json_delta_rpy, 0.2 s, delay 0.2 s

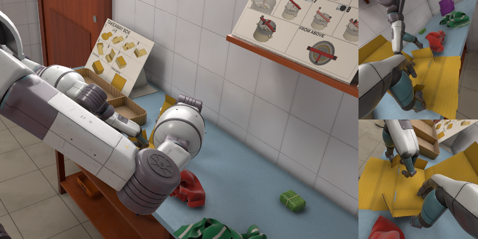R 627 -219 33, -8 -23 -97, 32 91 -25, 70, tips 22 13 153, 30 103 155, 6 104 155. L 532 -95 23, 8 -7 -99, -77 63 -11, 28, tips 24 -25 133, 24 -92 135, 8 -55 93. Base. Camera -148 -1115 893, 58 65 -50, 77 -63 8

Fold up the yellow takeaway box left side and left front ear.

{"right": {"grip": 0.63}, "left": {"position": {"x": 8.6, "y": 0.6, "z": 0.3}, "rotation": {"roll": -0.1, "pitch": 0.3, "yaw": 1.4}}}
